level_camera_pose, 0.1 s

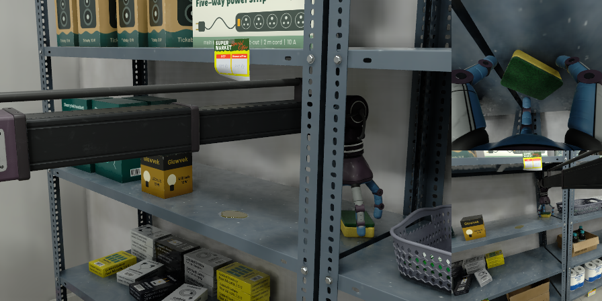R 290 388 1123, 13 99 0, 6 0 100, 107, tips 0 -62 147, 53 31 147, -53 31 147. Camera 417, 0 20 98, 100 0 0
R572597531513599500506500600107t500500500i500500500m500500500

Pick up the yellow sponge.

R572597531508600500506500600107
